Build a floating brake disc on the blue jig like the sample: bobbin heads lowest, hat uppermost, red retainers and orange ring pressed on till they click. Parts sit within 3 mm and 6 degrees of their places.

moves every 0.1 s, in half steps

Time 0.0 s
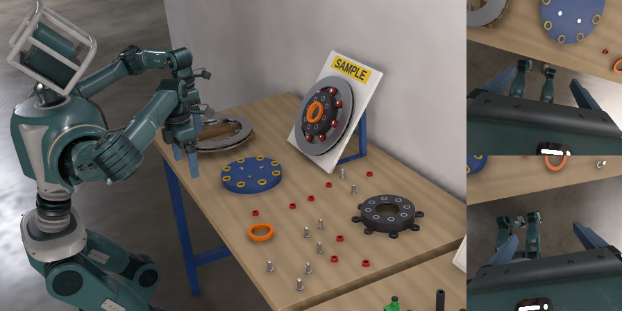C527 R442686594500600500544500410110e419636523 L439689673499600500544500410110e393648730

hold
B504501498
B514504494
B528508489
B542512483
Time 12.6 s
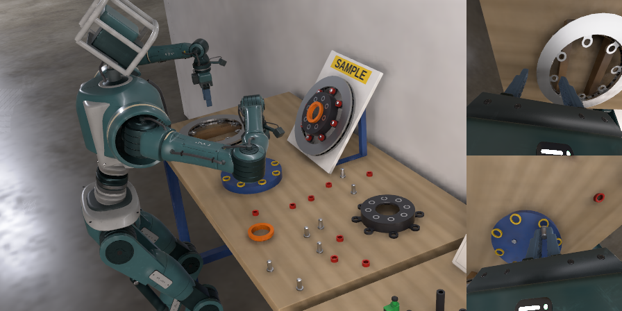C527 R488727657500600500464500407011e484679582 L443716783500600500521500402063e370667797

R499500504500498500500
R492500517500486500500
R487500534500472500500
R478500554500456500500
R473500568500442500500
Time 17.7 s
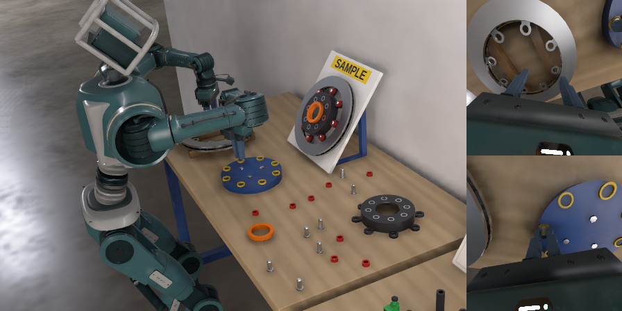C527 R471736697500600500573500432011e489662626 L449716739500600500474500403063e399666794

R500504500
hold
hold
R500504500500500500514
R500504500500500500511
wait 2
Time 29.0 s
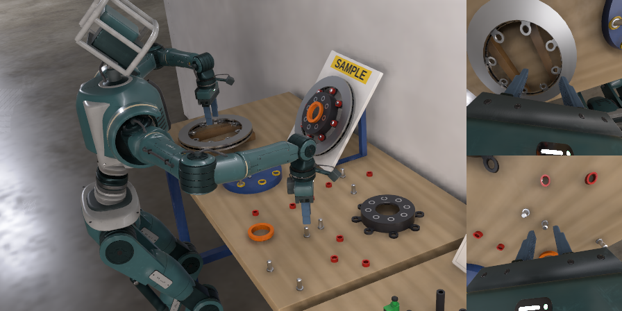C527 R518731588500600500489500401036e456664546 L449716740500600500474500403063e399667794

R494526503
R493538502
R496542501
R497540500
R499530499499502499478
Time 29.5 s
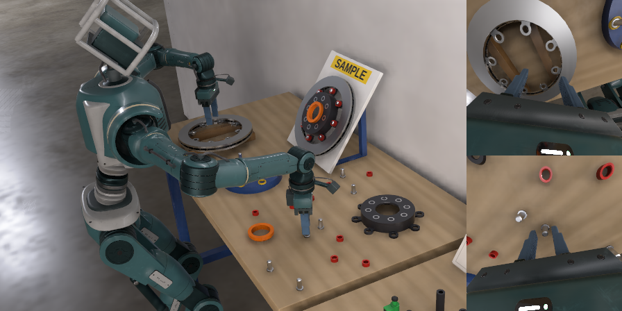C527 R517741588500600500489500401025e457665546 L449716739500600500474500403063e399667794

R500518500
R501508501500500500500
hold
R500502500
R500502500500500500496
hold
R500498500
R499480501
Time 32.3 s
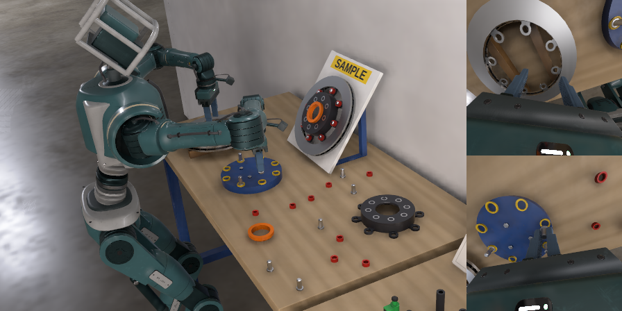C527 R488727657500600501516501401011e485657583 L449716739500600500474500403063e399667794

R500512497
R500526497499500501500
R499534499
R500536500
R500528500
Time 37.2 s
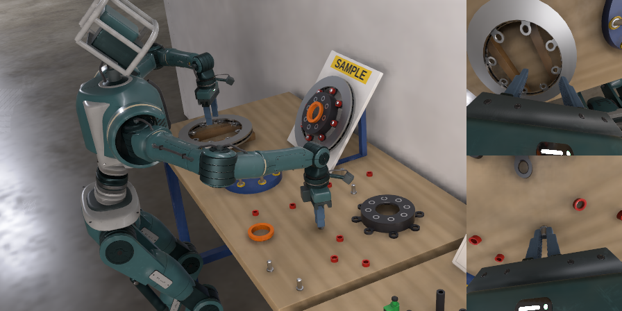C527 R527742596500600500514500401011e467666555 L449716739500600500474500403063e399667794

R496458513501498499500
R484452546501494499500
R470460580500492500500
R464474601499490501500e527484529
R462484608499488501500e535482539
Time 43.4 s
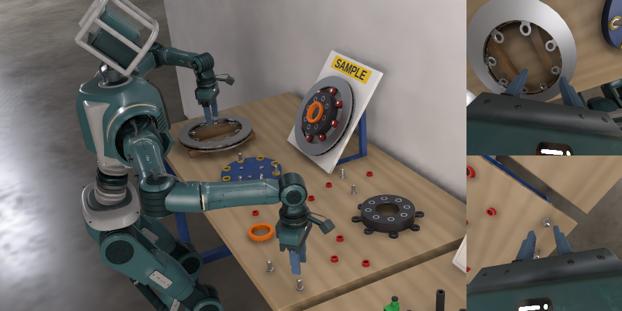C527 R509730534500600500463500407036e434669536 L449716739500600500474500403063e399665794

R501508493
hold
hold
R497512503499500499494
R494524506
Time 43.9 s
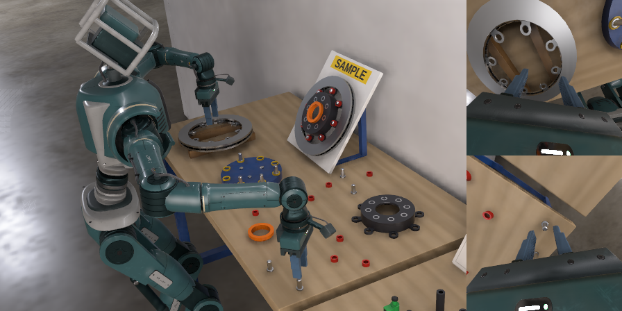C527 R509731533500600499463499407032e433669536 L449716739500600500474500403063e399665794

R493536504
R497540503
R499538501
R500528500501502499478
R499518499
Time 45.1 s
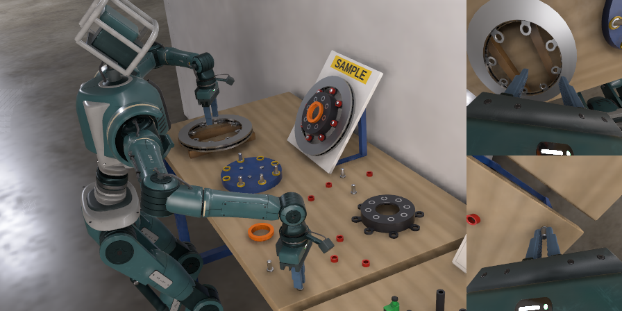C527 R508742534500600499463499407011e434669536 L449716739500600500474500403063e399665794

R496462510
R485456541500498500500
R475462575501494501500
R466476595501494501500e476510496
R465488603501494501500e483510497
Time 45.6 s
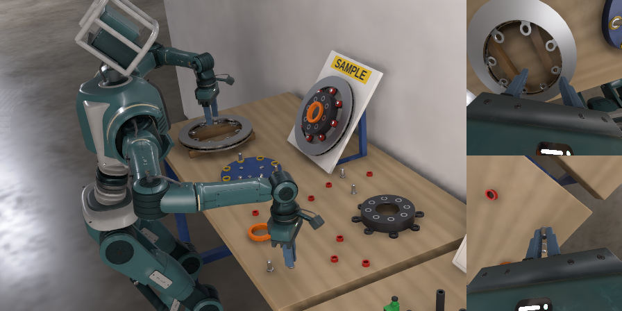C527 R503732547500600499465499406011e429670535 L449716739500600500474500403063e399665794

R464494604500494500500e490508499
R462496605501494501500
R461496604501494501500
R464494604501494501500
R464496604501494501500
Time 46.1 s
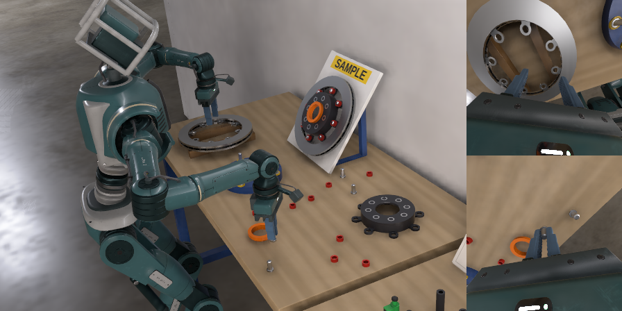C527 R493731575501600499471499404011e429670535 L449716739500600500474500403063e399665794

R465496605501494501500
R464496604500494500500
R465494603500494500500
R464494604501494501500
R464494604501494501500
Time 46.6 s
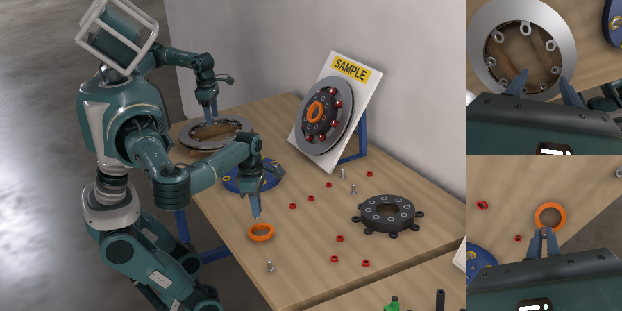C527 R483730602500600499476500403011e443667539 L449716739500600500474500403063e399665794

R464494604500494500500e584478545
R465496603500494500500e592474555
R467494604500494500500e596472570
R465494605501494501500e595476583
R464494604501494501500e589478594
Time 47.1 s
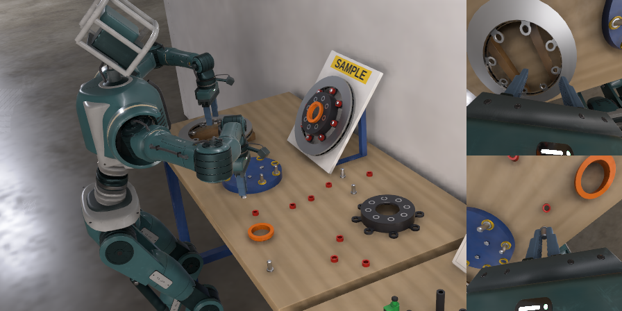C527 R474728630500600499481499402011e468660556 L449716739500600500474500403063e399666794

R465496603503494500500e580480602
R465496603501494499500
R465494605501494499500
R465494603501494501500
R468496594501494501500
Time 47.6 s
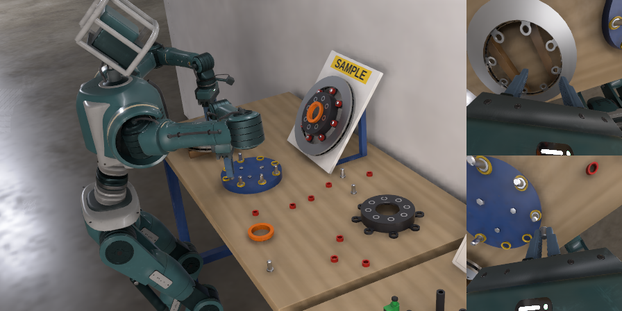C527 R464727657500600500487500401011e486657586 L449716740500600500474500403063e399666794

R475496575
R481496554
R489498528503498500500
hold
hold
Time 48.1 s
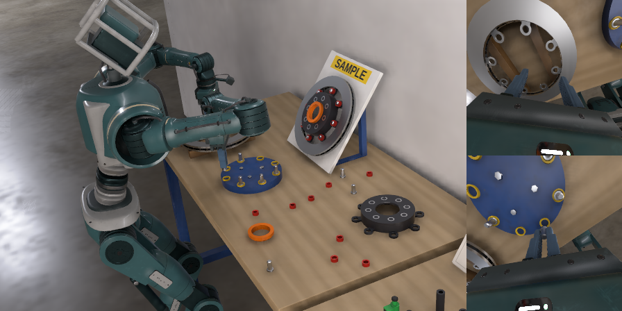C527 R459727669500600501489501401011e490657601 L449716739500600500474500403063e399666794

hold
R501514499
R501528499497500500500e503506506
R501536499
R503534500
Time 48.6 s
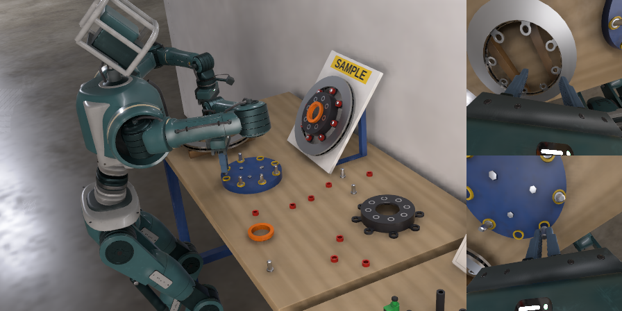C527 R459731669500600500489500401011e490658602 L449716739500600500474500403063e399666794

R501528499
R500520500
R500510500
hold
hold
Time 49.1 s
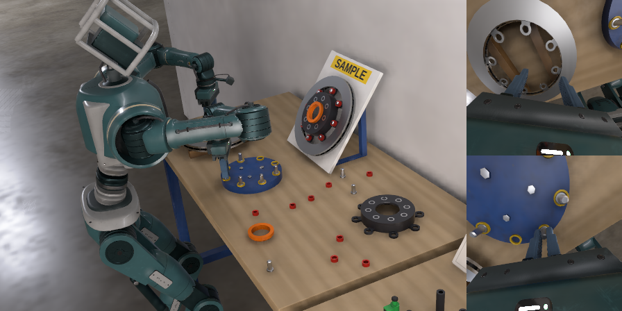C527 R459735669499600500489500401011e490661602 L449716739500600500474500403063e399666794

R501504501500500500514
R501504501500500500511
R500500500
hold
R501488499
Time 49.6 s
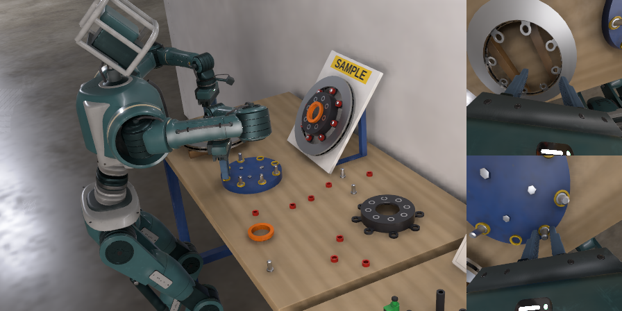C527 R460736669499600500489500401022e490661602 L449716739500600500474500403063e399666794

R501470499
R520458494500500500514
R553460482
R583472472
R596488467
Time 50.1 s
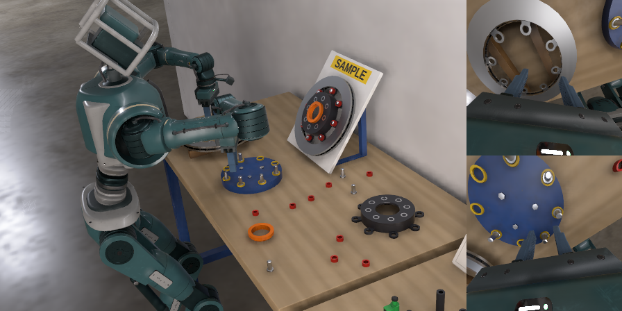C527 R470727665500600500489500401036e488657594 L449716739500600500474500403063e399666794

R598500467
R600506466e488500461
R598506467
R601504467
R601504467
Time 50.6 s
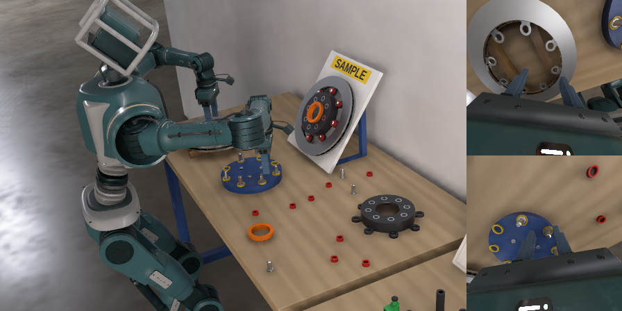C527 R496728657499600500489500401036e485658584 L449716739500600500474500403063e399665794

R601504467
R598504467
R600504468
R600504468
R600504468
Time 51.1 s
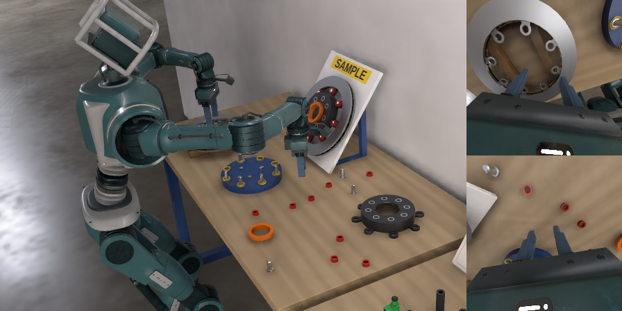C527 R523730648499600499489499401036e486661584 L449716739500600500474500403063e399665794

R600504468
R600504468
R600504468
R598504470
R583504474
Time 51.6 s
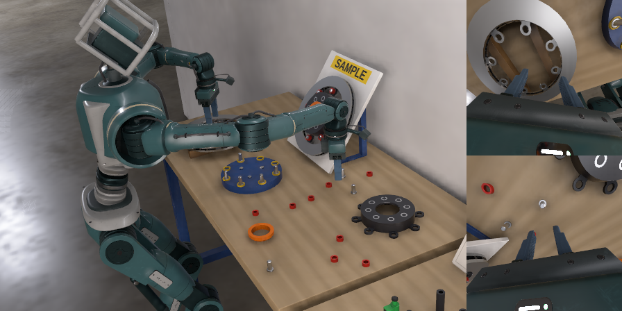C527 R549731639499600499489499401036e489665596 L449716739500600500474500403063e399665794

R562502482
R539500491500502497500
R518500498
hold
hold
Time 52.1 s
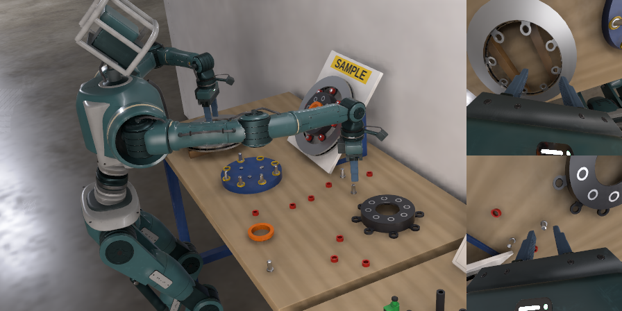C527 R559732637500600499488499401036e491667606 L449716739500600500474500403063e399665794

hold
R496512501500500500494
R493524502
R493538502
R497542500
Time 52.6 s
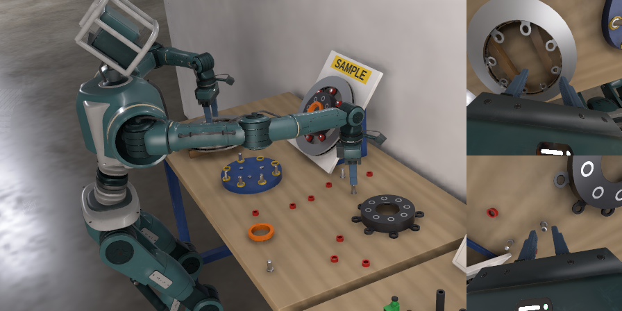C527 R557736637500600499488499401030e491669605 L449716739500600500474500403063e399665794

R497540500
R500530500500498500478
R500516500
R500506500
hold
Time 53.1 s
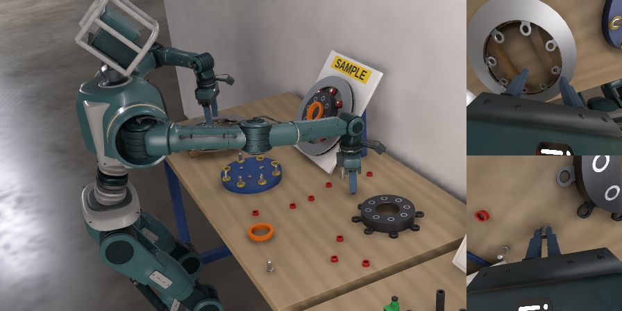C527 R557743637500600499489499401011e490673606 L449716739500600500474500403063e399665794

hold
R499480501500500500496
R492460509500498500500
R467452529500492500500e501458467
R439460552500484500500e496458460
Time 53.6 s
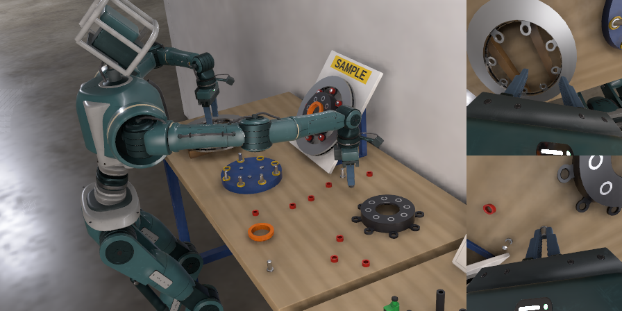C527 R554736640500600499492499400011e490668602 L449716739500600500474500403063e399666794

R422472567500480500500
R417482572501478501500
R415490574500476503500
R417490575500476503500
R415490577501476501500
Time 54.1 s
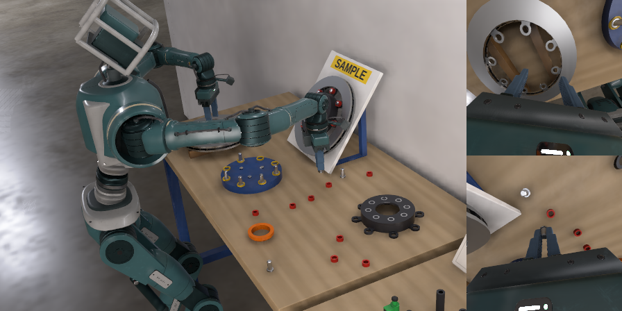C527 R533731658500600499512499401011e490662598 L449716739500600500474500403063e399665794

R415490574500478500500
R417490572500478500500
R418490574500476500500
R419492572501476501500
R421492568500478503500
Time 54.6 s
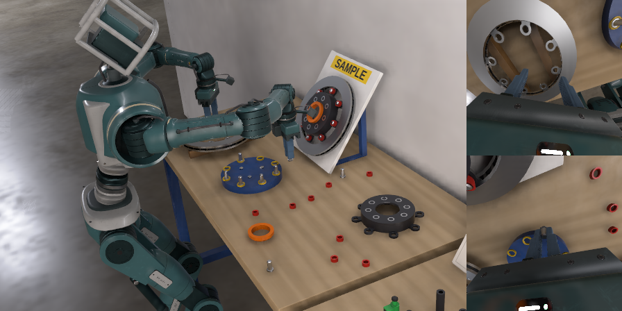C527 R511728677501600500533500406011e490660605 L449716739500600500474500403063e399665794

R436494555499484501500e499486541
R454494539500488500500e499488533
R479496519
hold
R500502500
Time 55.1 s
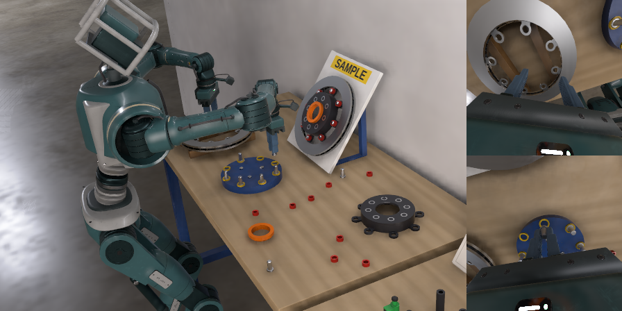C527 R500727686500600500541500409011e490659612 L449716739500600500474500403063e399665794

L500500500
R500502500
R500512500
R499524499
R499534499
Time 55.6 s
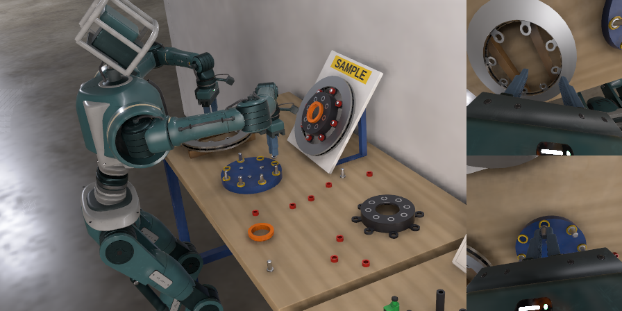C527 R500731686500600500541500409011e491660612 L449716739500600500474500403063e399665794

R500536500
R500528500
R500518500
hold
hold
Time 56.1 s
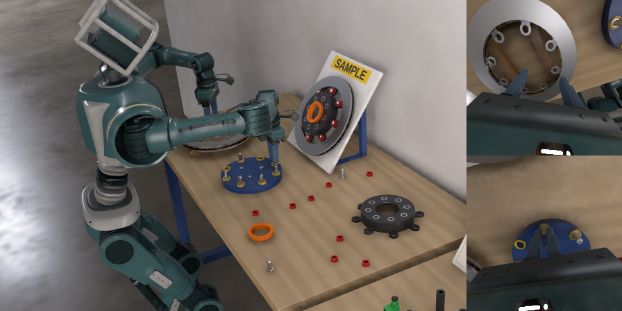C527 R500736686500600500541500409011e491663613 L449716739500600500474500403063e399665794

hold
R500502500500500500514
R500502500500500500511
hold
hold
R500488500
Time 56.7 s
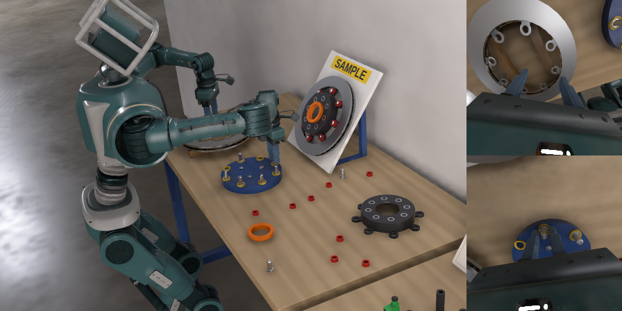C527 R500736686500600500541500409022e491663613 L449716739500600500474500403063e399665794

R500466497500502500500
R498454473501516499514
R497460434503540494500
R498476401503558491500
R498490387501566490500
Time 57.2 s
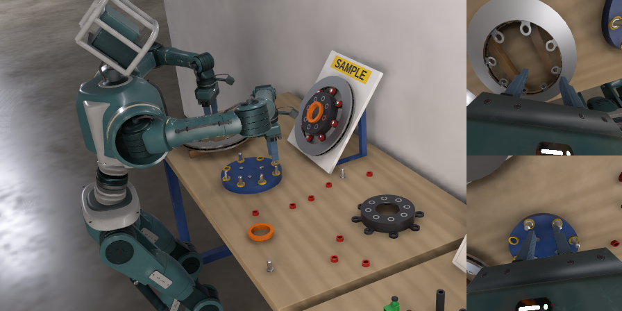C527 R500728674504600501517500402036e490658599 L449716739500600500474500403063e399665794

R498500384500570492500
R496504383500570492500e467492402
R495504384497570492500
R496504383496570490500
R496504383494568492500
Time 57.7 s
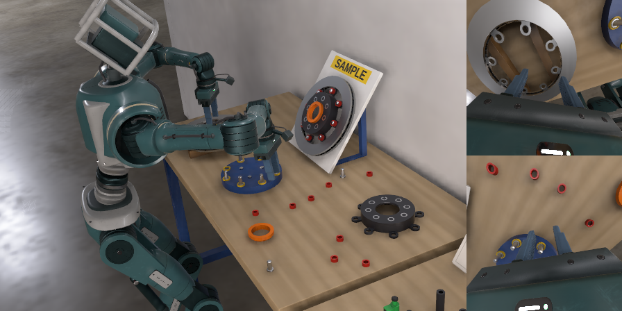C527 R499728643512599495455501411036e480657573 L449716739500600500474500403063e399665794

R495504381494568492500
R493504380493570493500
R492504381491570495500
R492502381490568496500
R492504381489568497500
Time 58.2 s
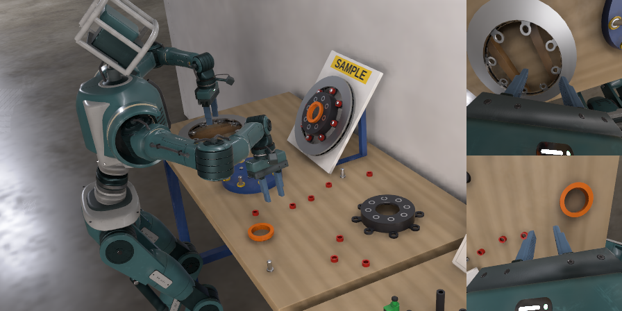C527 R498728611511598481411501454036e464661553 L449716739500600500474500403063e399665794

R491504383489568497500
R489504384490568499500
R489502384489568500500
R489502384489568503500
R488502386489568503500
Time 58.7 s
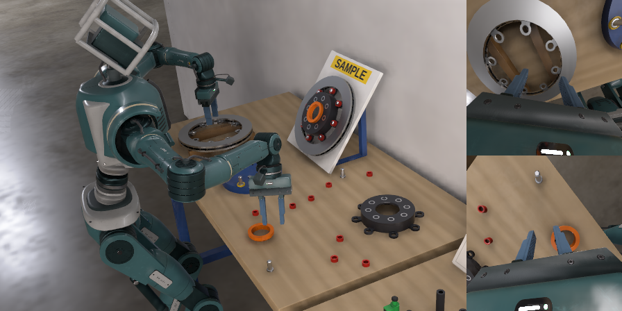C527 R495729580495595470401500516036e448666541 L449716739500600500474500403063e399665794

R488502388489568503500
R488502403492558503500
R492502428494544503500
R495502456496526501500
R498500482496510501500
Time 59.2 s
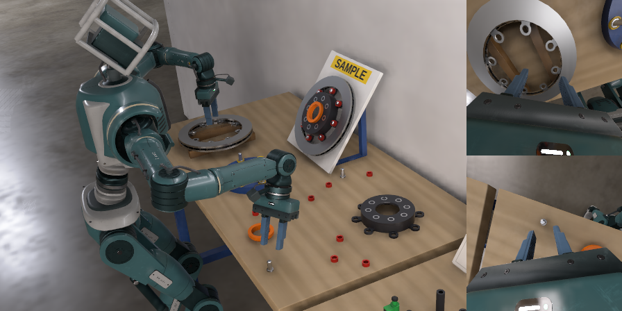C527 R493730558479593470419500559036e440667538 L449716739500600500474500403063e399665794

R501500496499502501500
R501500501500500500500
R501500501
hold
hold
R501498501
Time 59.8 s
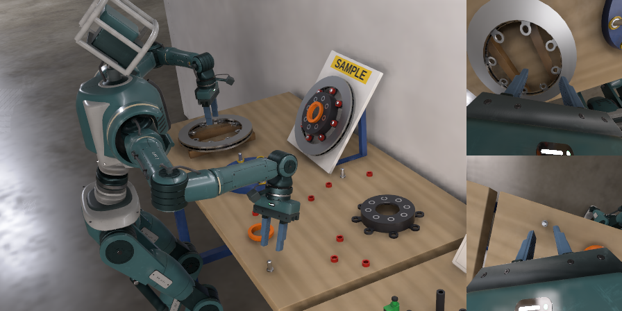C527 R493730558478593469420501559036e440667538 L449716739500600500474500403063e399665794

hold
hold
hold
R497514494500500500494
R493528490
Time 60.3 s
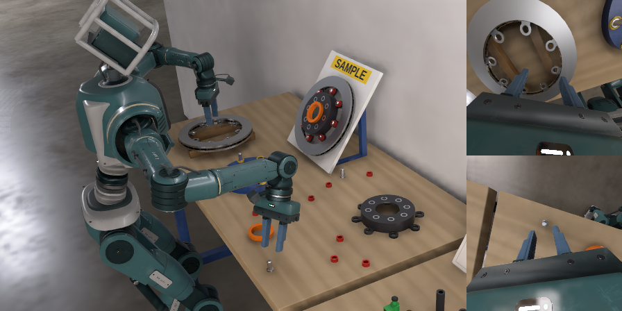C527 R492731557478593469420501559030e440667538 L449716739500600500474500403063e399665794

R490538487
R490542487
R491538486
R491530489500500500478
R496518493
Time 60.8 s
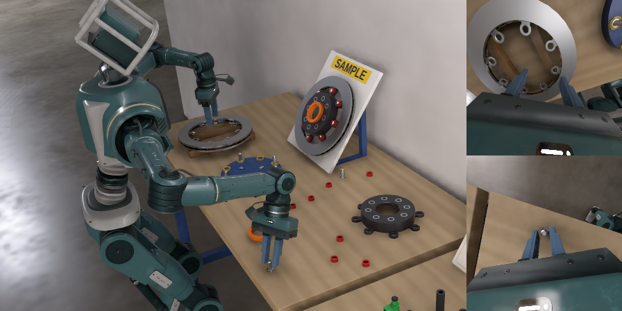C527 R490740554478593469420500559016e438668537 L449716739500600500474500403063e399665794

R499508499
hold
hold
R503482508501500499496
R506462523
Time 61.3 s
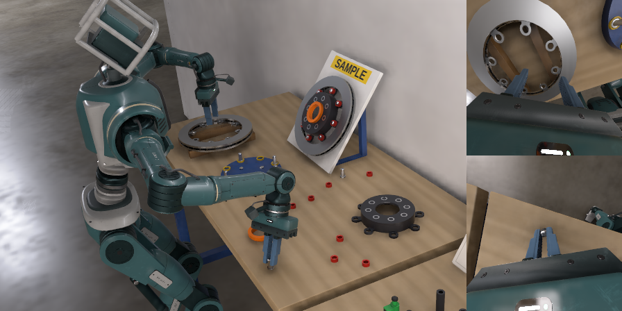C527 R491738555478593470420501559011e438668537 L449716739500600500474500403063e399665794

R500454552500500500500
R492458584
R484470601
R477482608
R472488609
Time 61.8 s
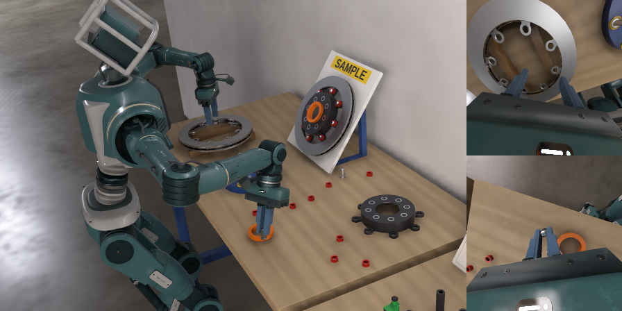C527 R487730579479593469419501559011e446667540 L449716739500600500474500403063e399665794

R471490608
R474490608
R474492608
R474490611e575478561
R472490609e576474571
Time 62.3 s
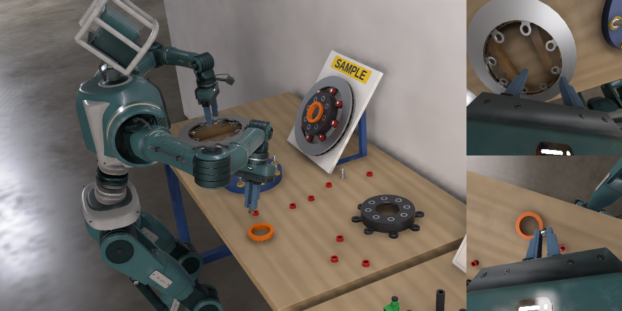C527 R479728608478593470419500559011e464664552 L449716739500600500474500403063e399665794

R474490608500500500500e574480576
R474492608e569490584
R474490611e565490594
R472490609e557492597
R474490608e549492602
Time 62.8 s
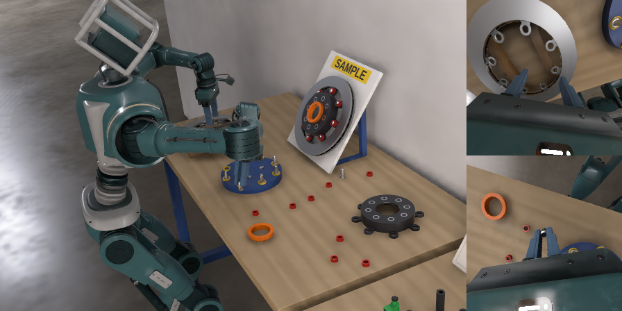C527 R472725636478593470419500559011e482660576 L449716739500600500474500403063e399665794

R474490611
R474490611
R472490609501498501500
R474492608
R474492608
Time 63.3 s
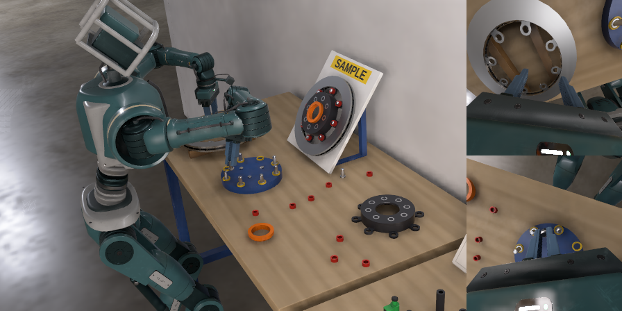C527 R464723665477592469419500559011e490660605 L449716739500600500474500403063e399666794

R474496608501500499500
R475504601
R480516575
R490524545
R498518520
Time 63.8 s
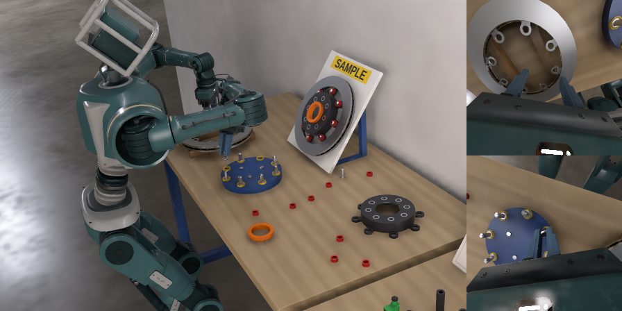C527 R459726685478593470419500559011e489662628 L449716739500600500474500403063e399666794

hold
hold
hold
hold
R500514500
R500528500
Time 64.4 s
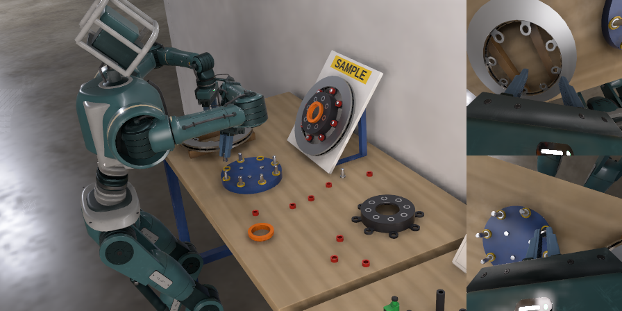C527 R459728685478593470419500559011e489663629 L449716739500600500474500403063e399666794

R500536500
R500534500
R500528500
R500520500
R500510500
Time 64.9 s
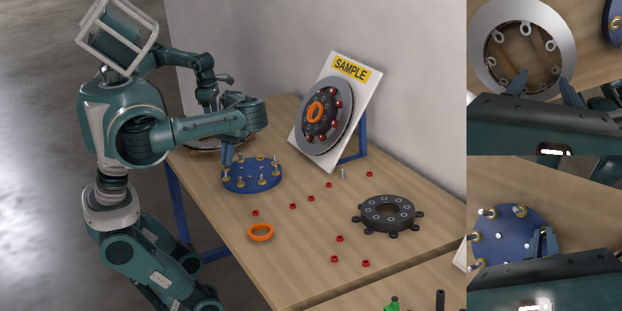C527 R459735685478593470419500559011e489667630 L449716739500600500474500403063e399666794

hold
R500502500
hold
R500502500500500500514
R500502500500500500511
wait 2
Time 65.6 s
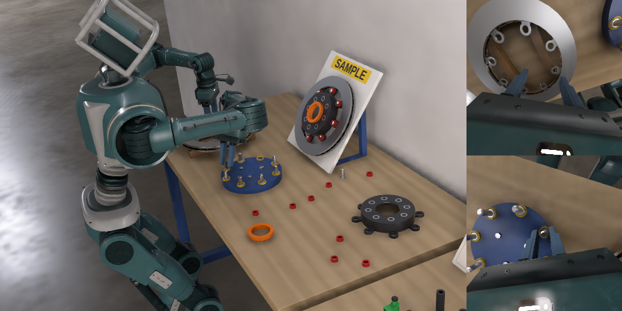C527 R459735685478593470419500559022e489668630 L449716739500600500474500403063e399666794

R500496500
R501480499500502500500
R506462497500508500514
R527458484501530499500
R549466472504554499500
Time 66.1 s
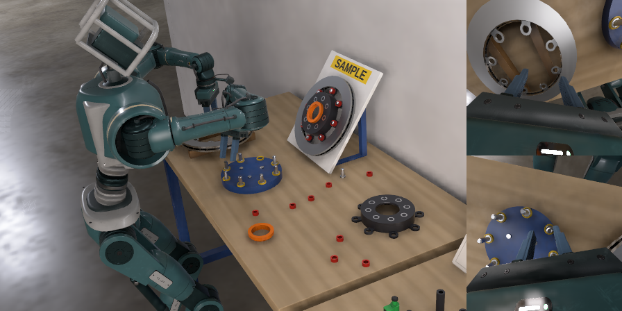C527 R463728683474593474429500570036e489664626 L449716740500600500474500403063e399666794

R563482463506566497500
R566494463504570496500
R566502463501570496500e500490419
R569504463500570494500
R569504463500570494500
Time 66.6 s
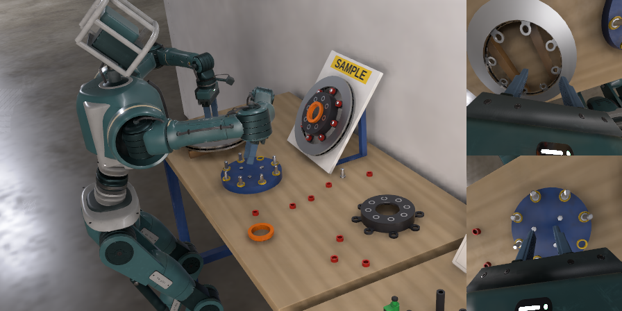C527 R481727674468595496485500599036e490662604 L449716739500600500474500403063e399666794

R569504463500570494500
R570504462500570494500
R571504463500570494500
R576504465499570496500
R580506466497570494500
